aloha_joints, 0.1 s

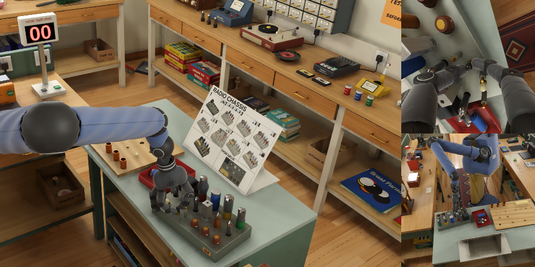R joints 51 139 -77 120 -56 6 -22, 159 -877 80, 8 -21 -97, -22 95 -23, 34, tips 0 -13 175, 15 15 176, -15 72 178. Torso joints 606. Base. Camera -1025 -982 1127, 85 3 -53, 8 -99 6
[0.896, 2.418, -1.344, 2.099, -0.972, 0.099, -0.393, 0.23, 0.000, -0.013, 0.175, 0.015, 0.015, 0.176, -0.015, 0.072, 0.178, 0.606, 0.000, 0.000, 0.000]

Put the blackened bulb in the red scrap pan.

[0.908, 2.430, -1.355, 2.102, -0.954, 0.110, -0.479, 0.13, 0.000, -0.001, 0.169, 0.015, 0.006, 0.172, -0.015, 0.072, 0.178, 0.606, 0.000, 0.000, 0.000]
